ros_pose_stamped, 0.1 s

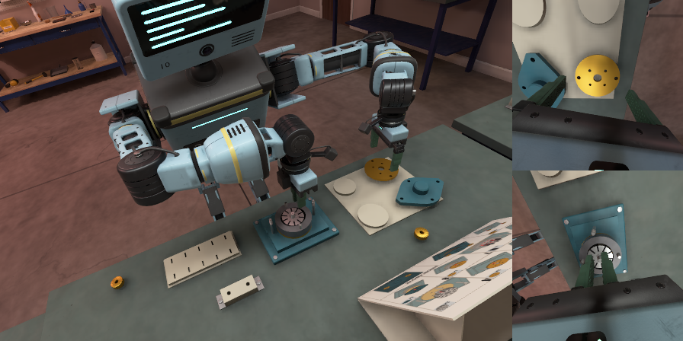R 443 99 117, 0 0 -100, 100 2 0, 15. L 384 421 78, 0 0 -100, -98 22 0, 110. Base. Camera 883 -105 676, -72 18 -67, 37 91 -16
right_pose: {position: {x: 0.4429, y: 0.0986, z: 0.1170}, orientation: {x: -0.700, y: -0.714, z: 0.000, w: 0.002}}
right_gripper: {position: 0.0149}
left_pose: {position: {x: 0.3839, y: 0.4209, z: 0.0784}, orientation: {x: -0.626, y: 0.780, z: -0.001, w: 0.000}}
left_gripper: {position: 0.1100}
base: {forward: 0.0000, left: 0.0000, turn_left: 0.000}

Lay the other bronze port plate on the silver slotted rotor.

right_pose: {position: {x: 0.4404, y: 0.0855, z: 0.1305}, orientation: {x: -0.661, y: -0.750, z: 0.000, w: 0.002}}
right_gripper: {position: 0.0169}
left_pose: {position: {x: 0.3840, y: 0.4206, z: 0.0784}, orientation: {x: -0.626, y: 0.780, z: -0.001, w: 0.000}}
